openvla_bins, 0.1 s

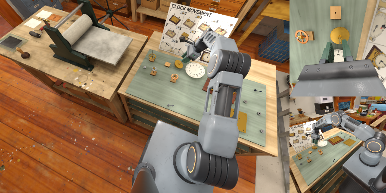R 262 -247 822, -41 34 85, 20 -87 45, 26. Base. Camera 729, 0 -44 -90

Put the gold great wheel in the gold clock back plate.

128 128 131 129 129 128 71 128 128 128
